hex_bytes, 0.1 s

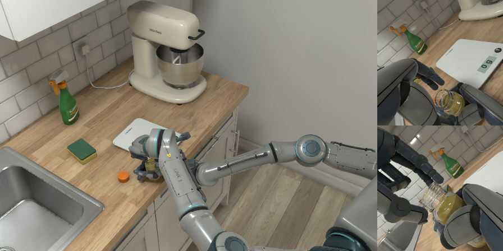R -167 900 783, -87 10 -48, -49 -9 87, 0, tips 19 51 114, 21 58 122, 5 42 116, -12 48 117, -27 70 108. L -127 841 796, 0 99 14, 64 10 -76, 56, tips 15 -12 122, 24 -83 123, 6 -83 123, -9 -32 78, -18 -32 70. Camera 945, 0 66 75, 100 0 0

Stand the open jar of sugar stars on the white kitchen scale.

800800800800800800FFF800800800800800800800800800800800800800800800800809810800800800658800800800800800800800800800800800800800800800
